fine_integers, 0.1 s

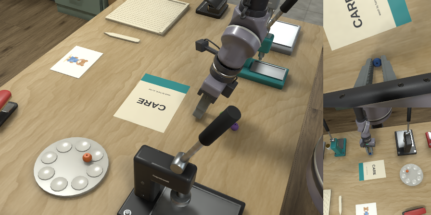R 364 288 22, 19 17 -97, 66 -75 0, 21. Camera -227 631 655, 68 -26 -68, -33 -94 4
36350,28812,2238,-28305,-10647,-3745,2057

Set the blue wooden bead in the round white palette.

36249,29396,4345,-28307,-10653,-3737,0
